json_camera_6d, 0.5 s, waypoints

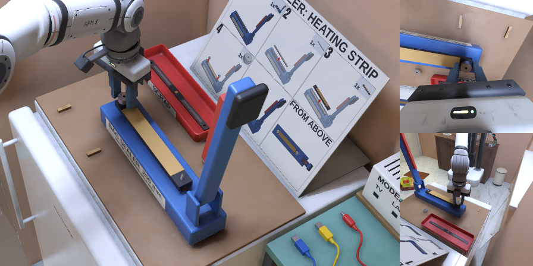R -154 -73 1344, -6 65 76, -74 -53 40, 33. Base. Camera 1077, 6 -65 -76
{"arm": {"position": [-0.154, -0.073, 1.344], "rotation": [-0.666, 0.540, -0.514, -0.744, -0.532, 0.405], "gripper": 0.033}, "base": [0.000, 0.000, 0.000]}

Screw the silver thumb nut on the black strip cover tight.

{"arm": {"position": [-0.153, -0.073, 1.344], "rotation": [0.335, 0.726, -0.601, -0.940, 0.219, -0.261], "gripper": 0.033}, "base": [0.000, 0.000, 0.000]}
